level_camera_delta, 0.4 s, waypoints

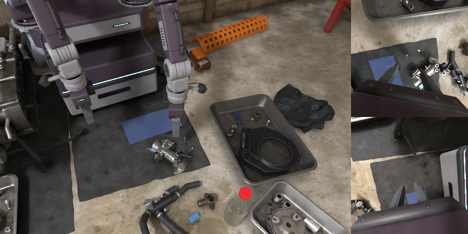R -294 635 553, 1 100 0, -41 0 91, 30. L 8 700 565, 0 100 0, -9 0 -100, 70. Camera 813, 0 76 65, 100 0 0

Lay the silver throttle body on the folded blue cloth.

R490493501500500501500 L488500464496534501500
